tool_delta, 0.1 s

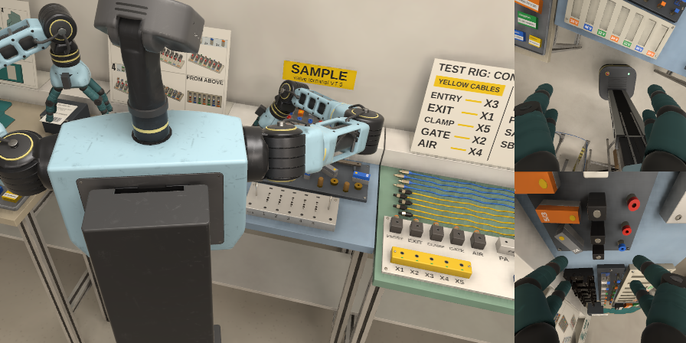R 25 896 1172, -49 87 10, -22 -1 -97, 79, tips 19 -47 131, 19 48 132, -19 48 132, -19 -48 132. L -401 651 943, 0 100 0, 99 0 11, 112, tips 19 66 131, 19 -66 131, -19 -66 131, -19 66 131. Base. Camera 992, 3 66 75, 100 -4 0

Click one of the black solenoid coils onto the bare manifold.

R510497526501500500480t500512500i500489500m500489500r500511500 L500500500
